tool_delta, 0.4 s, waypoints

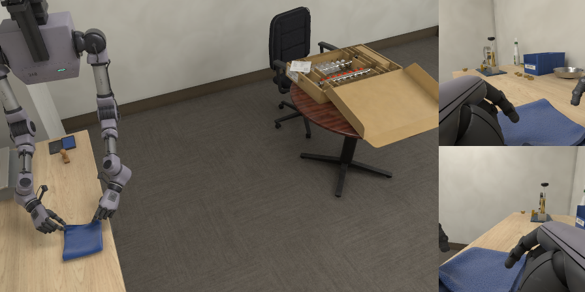R -731 1263 979, 67 74 -6, 28 -33 -90, 25, tips 15 19 124, 23 74 125, 5 44 74, -11 40 66, -27 37 60. L -592 1260 1018, -54 75 -37, -18 33 93, 25, tips 15 -19 124, 23 -74 126, 5 -44 75, -11 -40 66, -27 -37 59. Base. Camera 1322, -3 65 76, 100 4 0

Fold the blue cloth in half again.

R461508411509473515501t500500500i500501500m500500500r500500500l499500500 L514541392492495487500t500500500i501500500m500500500r500500500l500500500
